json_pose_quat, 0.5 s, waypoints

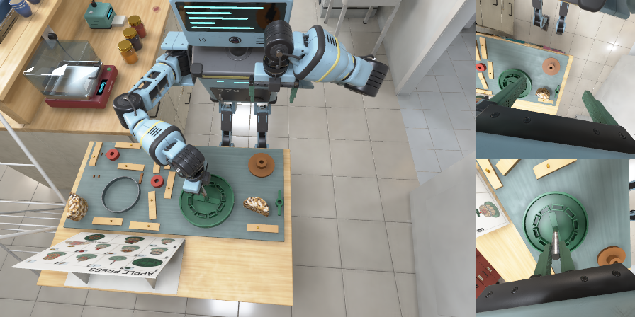R 570 -107 176, 0 0 -100, -99 13 0, 16. L 344 123 396, 0 0 -100, 0 100 0, 110. Base. Camera 893 86 1051, -45 -7 -89, -8 100 -4
{"right": {"position": [0.570, -0.107, 0.176], "rotation": [0.000, 0.660, -0.752, -0.001], "gripper": 0.016}, "left": {"position": [0.344, 0.123, 0.396], "rotation": [0.000, 0.000, 1.000, -0.001], "gripper": 0.110}, "base": [0.000, 0.000, 0.000]}

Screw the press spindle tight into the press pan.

{"right": {"position": [0.569, -0.108, 0.175], "rotation": [0.003, 0.134, -0.991, 0.001], "gripper": 0.000}}
